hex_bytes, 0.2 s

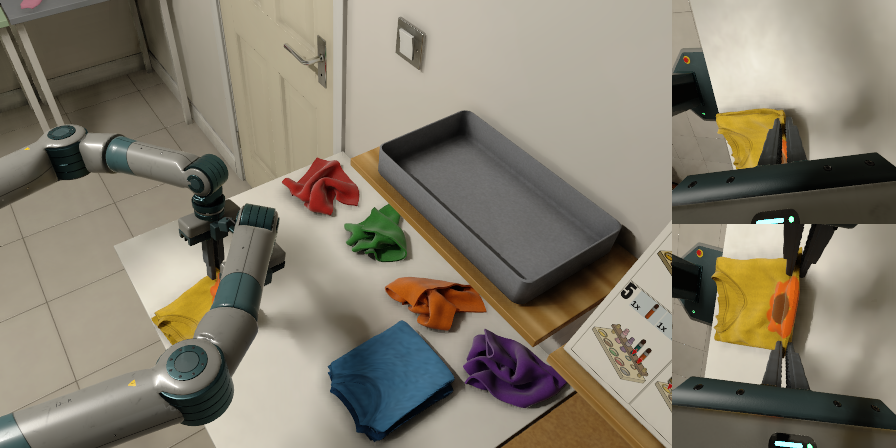R -188 1059 748, -16 99 -5, 75 15 64, 7. L -275 1059 852, -5 98 -18, 75 15 64, 8. Base. Camera 1115, 0 73 69, 100 0 0

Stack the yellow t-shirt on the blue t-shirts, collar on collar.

81378F72D7C8804828F6D7EC7B07357DA814832F64800800800
